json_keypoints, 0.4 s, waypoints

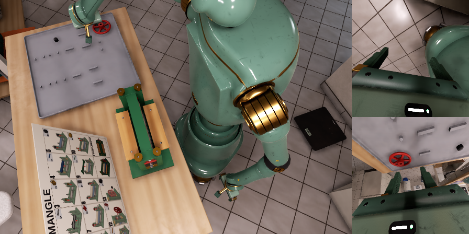R 465 -483 966, -1 -61 -79, 100 1 -2, 52. L 75 344 423, 1 0 -100, 0 -100 0, 110. Base. Camera 402 422 1765, -15 -39 -91, -94 35 1
{"right": {"points": [466.6, -409.6, 1060.7, 429.3, -483.6, 966.8, 501.1, -482.7, 965.0]}, "left": {"points": [73.7, 343.0, 543.1, 74.9, 278.6, 422.8, 74.9, 408.6, 423.4]}, "base": [0.0, 0.0, 0.000]}

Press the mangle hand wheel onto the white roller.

{"right": {"points": [423.2, -468.7, 1037.2, 383.9, -549.7, 947.9, 465.7, -547.4, 947.4]}, "left": {"points": [73.7, 342.8, 543.1, 74.8, 278.5, 422.8, 74.9, 408.5, 423.5]}}
